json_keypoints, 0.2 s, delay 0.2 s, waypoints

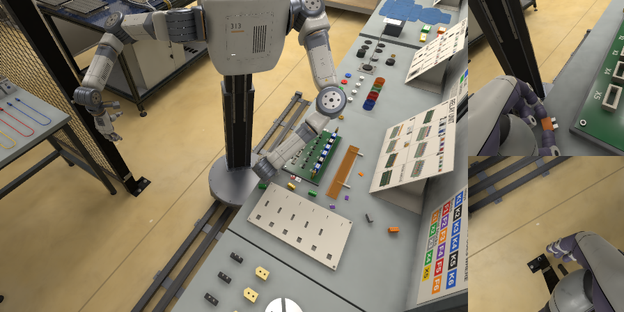R 62 -582 101, -66 24 -71, 67 -24 -71, 96, tips 15 -12 123, 21 106 124, 4 106 125, -13 107 122, -28 104 102. L 350 85 -3, -5 45 -89, 99 11 0, 8, tips 17 -30 106, 18 -61 107, 7 -43 73, -10 -40 65, -21 -39 59. Base. Camera 984 -191 910, -62 9 -78, 17 99 -2
{"right": {"points": [141.3, -611.3, 186.5, 23.2, -568.2, 142.4, 100.5, -596.1, 60.6], "thumb": [15.0, -12.0, 123.1], "index": [21.1, 105.7, 124.2], "middle": [4.0, 106.2, 125.3], "ring": [-12.5, 106.7, 121.6], "little": [-28.1, 104.4, 102.2]}, "left": {"points": [356.8, 31.0, 103.6, 364.1, 86.5, -3.5, 336.7, 83.3, -3.4], "thumb": [17.3, -29.6, 105.8], "index": [18.1, -61.3, 107.0], "middle": [6.7, -43.2, 72.9], "ring": [-9.7, -40.1, 65.2], "little": [-21.1, -39.4, 58.8]}, "base": [0.0, 0.0, 0.000]}

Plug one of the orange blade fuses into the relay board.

{"right": {"points": [141.4, -611.5, 186.4, 23.3, -568.4, 142.3, 100.6, -596.3, 60.4], "thumb": [14.9, -11.9, 123.1]}, "left": {"points": [356.4, 32.0, 117.2, 362.5, 87.3, 10.2, 337.4, 84.5, 10.3], "thumb": [17.5, -31.9, 104.7], "index": [18.1, -59.0, 106.3], "middle": [6.7, -43.7, 67.9], "ring": [-9.7, -41.0, 60.6], "little": [-21.3, -40.5, 54.3]}, "base": [0.5, -0.5, 0.000]}
